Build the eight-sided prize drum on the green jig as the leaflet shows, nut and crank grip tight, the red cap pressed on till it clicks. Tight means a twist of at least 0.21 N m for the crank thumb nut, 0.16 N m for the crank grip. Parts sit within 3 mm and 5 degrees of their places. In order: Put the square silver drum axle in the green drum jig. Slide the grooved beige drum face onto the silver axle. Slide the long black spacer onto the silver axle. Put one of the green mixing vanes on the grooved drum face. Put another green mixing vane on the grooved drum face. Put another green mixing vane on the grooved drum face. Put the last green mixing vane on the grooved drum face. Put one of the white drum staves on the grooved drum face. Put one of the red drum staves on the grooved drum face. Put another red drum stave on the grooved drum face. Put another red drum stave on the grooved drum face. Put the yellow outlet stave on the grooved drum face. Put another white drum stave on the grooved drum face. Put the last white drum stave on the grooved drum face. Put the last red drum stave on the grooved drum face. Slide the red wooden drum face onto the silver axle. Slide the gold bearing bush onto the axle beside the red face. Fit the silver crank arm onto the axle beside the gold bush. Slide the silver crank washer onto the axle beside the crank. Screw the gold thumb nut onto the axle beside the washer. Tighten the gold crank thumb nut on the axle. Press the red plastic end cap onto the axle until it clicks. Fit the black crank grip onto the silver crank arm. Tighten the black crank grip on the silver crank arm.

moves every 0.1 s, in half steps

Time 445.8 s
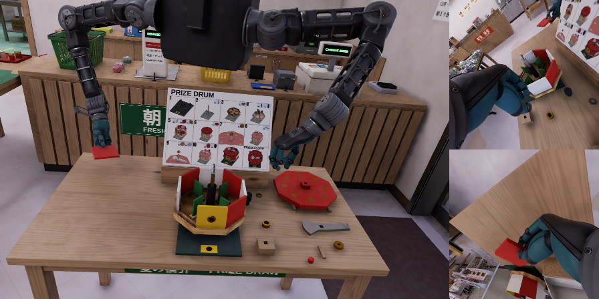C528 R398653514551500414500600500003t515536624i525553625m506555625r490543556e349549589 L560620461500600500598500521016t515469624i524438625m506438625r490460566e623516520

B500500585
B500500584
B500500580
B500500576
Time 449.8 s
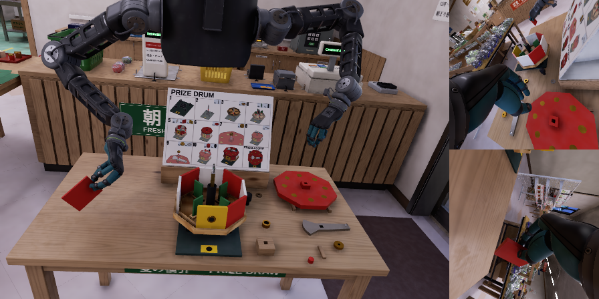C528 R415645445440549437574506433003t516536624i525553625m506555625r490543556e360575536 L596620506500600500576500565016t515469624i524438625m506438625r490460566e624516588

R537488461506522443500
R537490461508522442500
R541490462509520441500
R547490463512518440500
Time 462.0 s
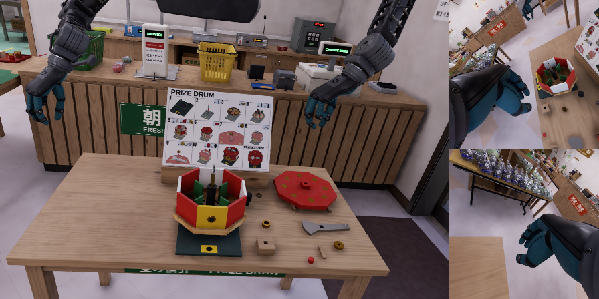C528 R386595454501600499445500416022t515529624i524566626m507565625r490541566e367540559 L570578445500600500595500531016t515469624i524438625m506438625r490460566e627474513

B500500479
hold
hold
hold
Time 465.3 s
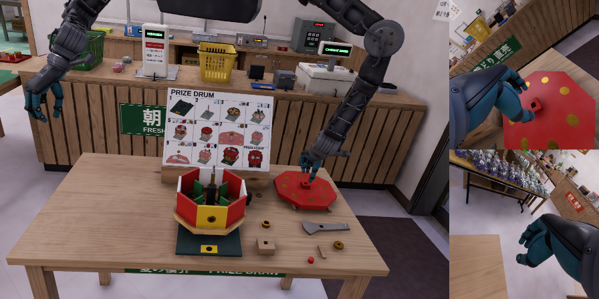C528 R384595456500600499443500418022t515529624i524566626m507565625r490541566e368540564 L600659509500600501506501400050t515486624i524421625m506421625r490460566e613523479

L500508500
hold
hold
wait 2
L500512500
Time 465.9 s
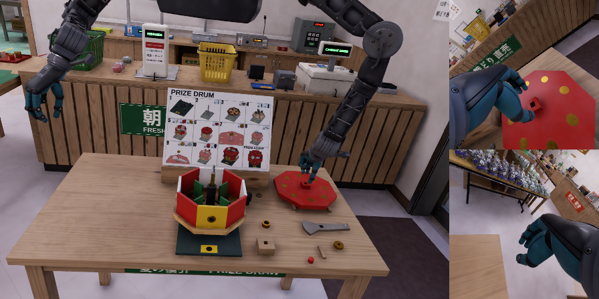C528 R384595456500600499443500418022t515529624i524566626m507565625r490541566e368540564 L600659509500600500506500400050t515486624i524421625m506421625r490460566e613524479

L500526500
L499536502
L499538502
L499536502
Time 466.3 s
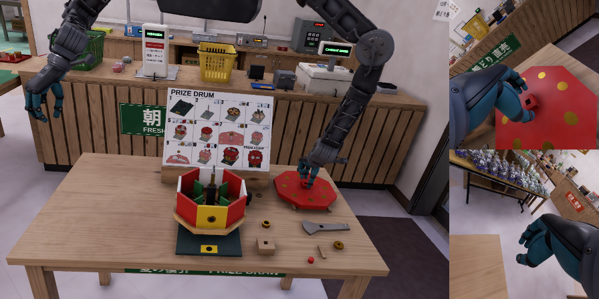C528 R384595456500600499443500418022t515529624i524566626m507565625r490541566e368540564 L600666509500600500506500400050t515486624i524421625m506421625r490460566e609530479

L498530499
L500516500
hold
hold
Lt500494500i500505500m500505500
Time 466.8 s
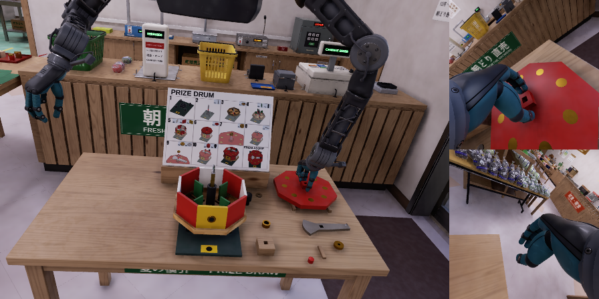C528 R384595456500600499443500418022t515529624i524566626m507565625r490541566e368540564 L599669509500600500506500400050t515486624i524421625m506421625r490460566e607534480

hold
Li500505500m500505500
Lt500496500i500505500m500505500
Lt500496500i500505500m500505500
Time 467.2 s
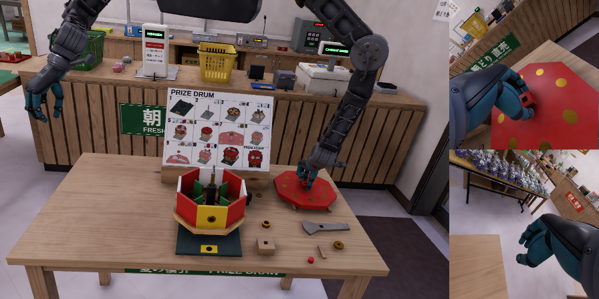C528 R384595456500600499443500418022t515529624i524566626m507565625r490541566e368540564 L599669509500600500506500400038t515480625i524427625m506427625r490460566e607534479

Lt500496500i500505500m500505500
Lt500496500i500505500m500505500
Lt500495500i500505500m500505500
Lt500499500i500501500m500501500
Lt501486496i499506498m500506497r500500499
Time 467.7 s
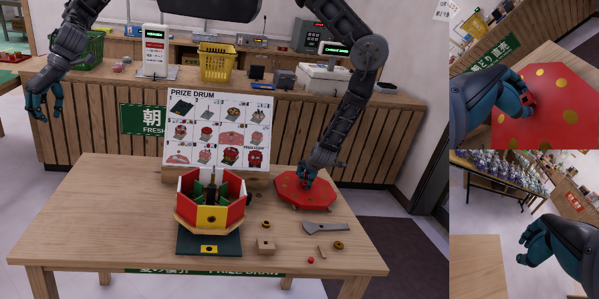C528 R384595456500600499443500418022t515529624i524566626m507565625r490541566e368540564 L599669509500600500506500400029t515477625i524432626m506432626r490460566e607533479

Lt502472491i498512496m499512495r500500497
Lt504464485i497518494m499517492
L500500500m499517493r500500497
Lt504465486i498519494m499518493r500500497
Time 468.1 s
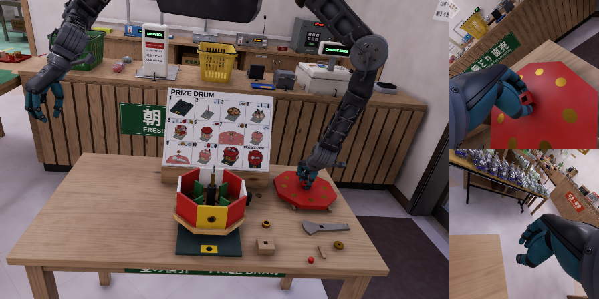C528 R384595456500600499443500418022t515529624i524566626m507565625r490541566e368540564 L599669509500600500506500400026t515474624i523433625m506433625r490460563e607534479

Lr500500497
Lr500500497
hold
L500498500r500499497
L500486500
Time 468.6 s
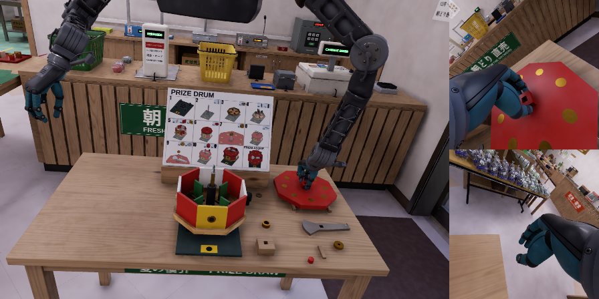C528 R384595456500600499443500418022t515529624i524566626m507565625r490541566e368540564 L599669509500600500506500400026t515474624i524433625m505433625r490459559e607534479

L500468500
L503438499r500499498
L501412498e545420499
L496392495e550404506
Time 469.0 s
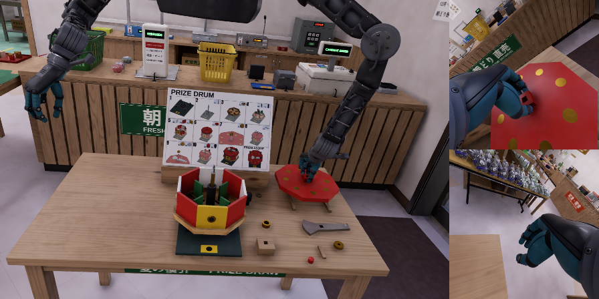C528 R384595456500600499443500418022t515529624i524566626m507565625r490541566e368540564 L599661509500600500506500400026t515474624i524433625m505433625r490458556e613523479

L486386492
L475386488
L463390480
L447400471
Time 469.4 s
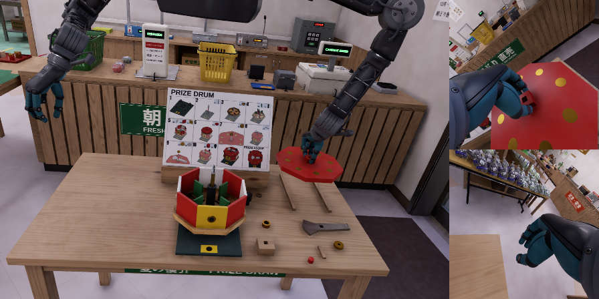C528 R384596456501600499443500418022t515529624i524566626m507565625r490541566e368540564 L595635506500600500506500400026t515474624i524433625m505433625r490458556e622504485

L432412465
L420426458
L412438453
L407450450
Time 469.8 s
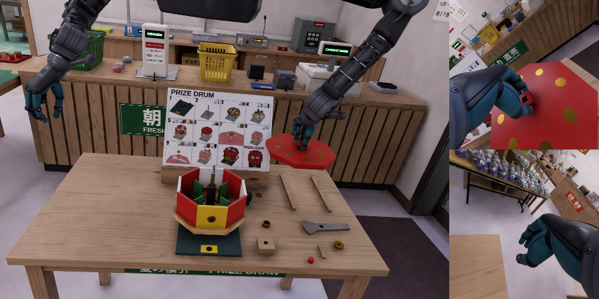C528 R384596456500600499443500418022t515529624i524566626m507565625r490541566e368540564 L580619498501600500506500400026t515474624i524433625m505433625r490458556e624498488

L400460448500502500500
L399466447t503465486r499499500
L397470446
L398474445e459538432
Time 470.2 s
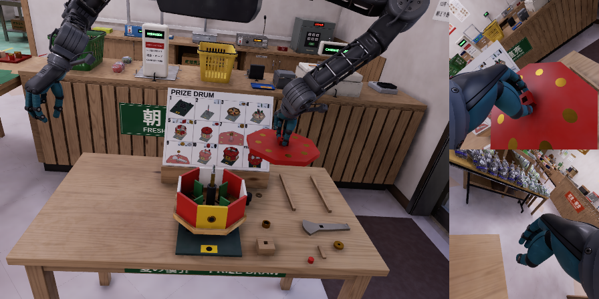C528 R384595456500600499443500418022t515529624i524566626m507565625r490541566e368540564 L560612487501600500505500400026t515474624i524433625m505433625r489457556e620505478

L396478444
L396482444
L397484446
L395486445
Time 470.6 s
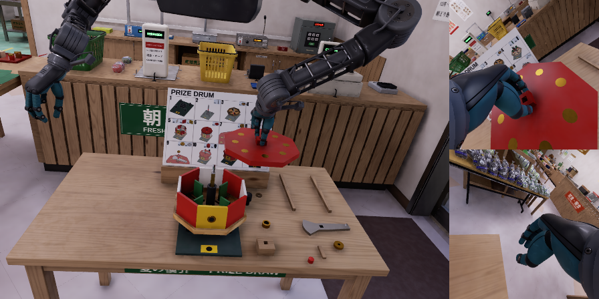C528 R384595456500600499443500418022t515529624i524566626m507565625r490541566e368540564 L541609477501600500505500400026t515474624i524433625m505433625r489457556e609513464

L396490444502500501500
L395494445e417530435
L395500445e413528439
L403510448e413528451
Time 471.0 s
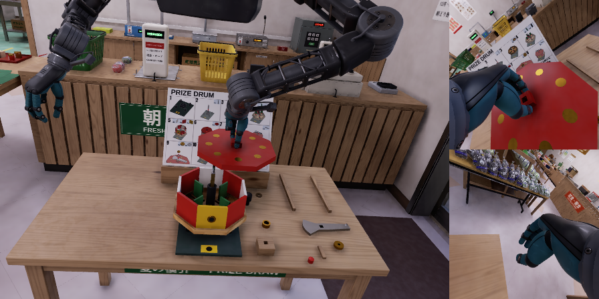C528 R384595456500600499443500418022t515529624i524566626m507565625r490541566e368540564 L517607465501600501505501400026t515474624i524433625m505433625r489457556e592520450

L415520455e419530464
L443528471
L470530484
L491520495
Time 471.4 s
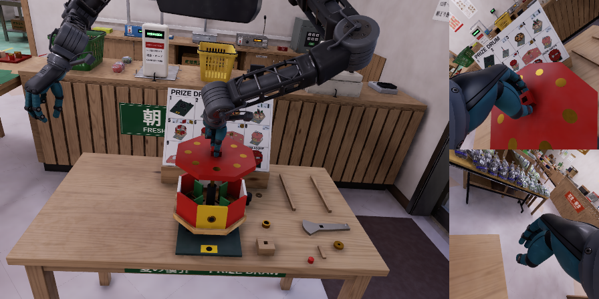C528 R384595456500600499443500418022t515529624i524566626m507565625r490541566e368540564 L505612458501600501505501400026t515474624i524433625m505433625r489457556e579525445

hold
hold
L503498499
hold
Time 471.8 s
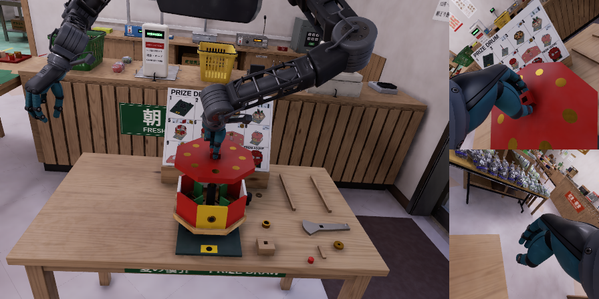C528 R384595456500600499443500418022t515529624i524566626m507565625r490541566e368540564 L505614458501600501505501400026t515474624i524433625m505433625r489457556e579526445

Lt502465486
hold
L500502500
L500506500
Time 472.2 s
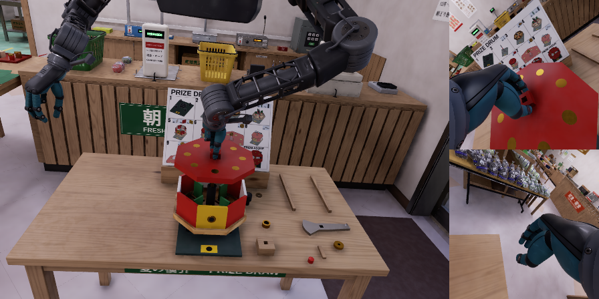C528 R384595456500600499443500418022t515529624i524566626m507565625r490541566e368540564 L505614457500600501505501400026t514474624i524433625m505433625r489457556e579526445

L500510500
L500510500
L500516500
L500524500
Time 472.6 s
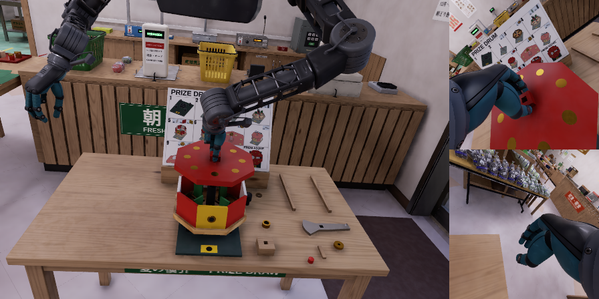C528 R384595456500600499443500418022t515529624i524566626m507565625r490541566e368540564 L505617457501600501505501400026t514474624i524433625m505433625r489457556e578527446

L499532502500502500500
L499536502
L500532500
L501526498
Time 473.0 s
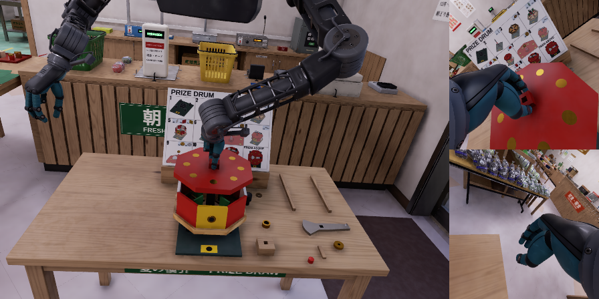C528 R384595456500600499443500418022t515529624i524566626m507565625r490541566e368540564 L505624458501600501504501400026t514474624i524433625m505433625r489457556e576531447

L500518500
L499514502
L501512498
L501508498
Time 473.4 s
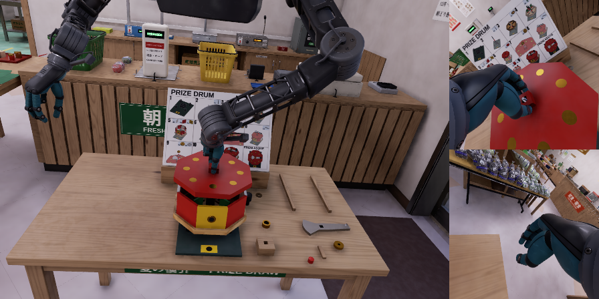C528 R384595456500600499443500418022t515529624i524566626m507565625r490541566e368540564 L505627458501600501504501400026t514474624i524433625m505433625r489457556e574532447

L500504500
hold
hold
hold
L500508500
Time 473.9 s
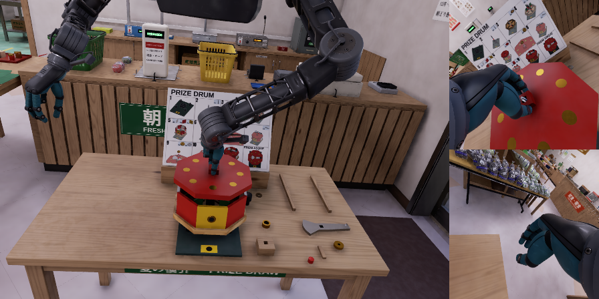C528 R384595456500600499443500418022t515529624i524566626m507565625r490541566e368540564 L505628458501600501504501400026t514474624i524433625m505433625r489457556e574533448

L500520500
L500530500500498500500e486510501
L500534500
L501528498
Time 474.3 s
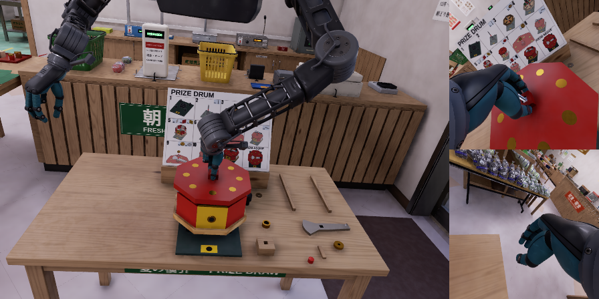C528 R384595456500600499443500418022t515529624i524566626m507565625r490541566e368540564 L505634458501600501505501400026t514474624i524433625m505433625r489457556e572535448

L500520500t504465486m501518492
L498514499
L500514500
L501512498
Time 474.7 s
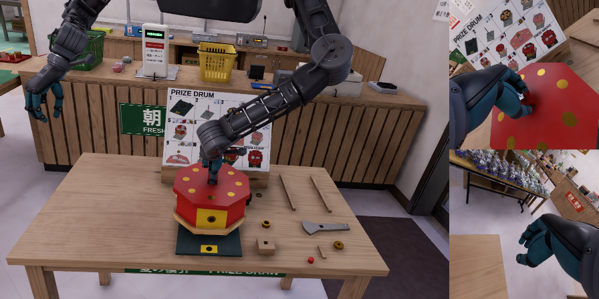C528 R384595456500600499443500418022t515529624i524566626m507565625r490541566e368540564 L505638458500600501505501400026t514474624i524434625m508433625r489457556e570537449

L501508498
hold
hold
L503502499500496500500t505465486
L503498499500494500500
